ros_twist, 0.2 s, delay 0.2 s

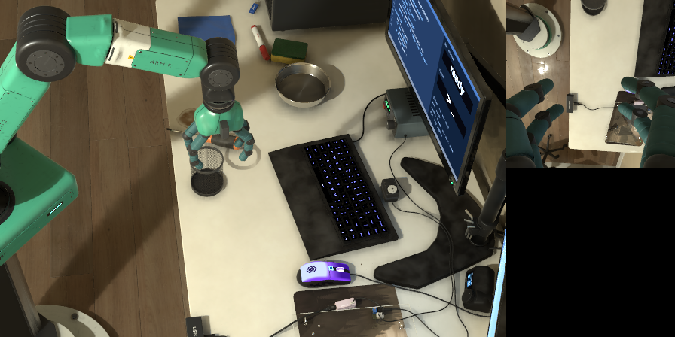R 423 342 1077, 0 -1 -100, 62 79 0, 81, tips 18 -52 146, 18 45 147, -18 45 147, -18 -45 147. Camera 1104 -513 2404, -36 51 -78, 80 60 3

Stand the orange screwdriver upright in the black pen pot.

twist: {linear: {x: -0.147, y: 0.215, z: -0.130}, angular: {x: -0.03, y: -0.01, z: -1.21}}
gripper: {position: 0.059}
thumb: {thumb_x: 0.000, thumb_y: 0.026, thumb_z: 0.000}
index: {index_x: 0.000, index_y: -0.017, index_z: 0.000}
middle: {middle_x: 0.000, middle_y: -0.017, middle_z: 0.000}
ring: {ring_x: 0.000, ring_y: 0.017, ring_z: 0.000}
